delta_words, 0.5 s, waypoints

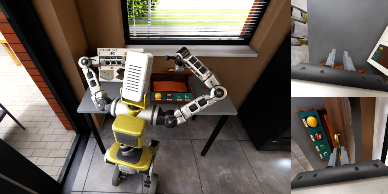R 216 579 880, 2 86 51, 2 -51 86, 10. L -114 728 905, 0 100 0, 3 0 100, 24. Base. Camera 860, 0 69 72, 100 1 0

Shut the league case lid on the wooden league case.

R left 5 down 106 near 71 tipnear 14 tipleft 1 close 10 L left 1 tipaway 0 B500500500
